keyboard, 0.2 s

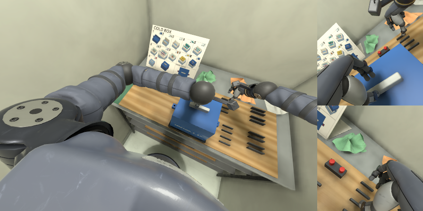R 425 556 387, -10 99 3, 31 1 95, 32, tips 15 15 124, 15 80 126, 6 44 75, -10 40 66, -21 39 59. L 195 469 292, 2 100 1, -46 2 -89, 29, tips 15 -24 124, 23 -68 125, 6 -68 125, -10 -42 57, -22 -41 51. Base. Camera 684, 0 87 50, 100 0 0

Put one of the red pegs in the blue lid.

R> a27 f26 w31 i1 e4 j2 x4 index 0 1 0 L> a24 r5 w36 e3 z15 thumb 0 -1 0 ring 0 1 3 little 1 1 4
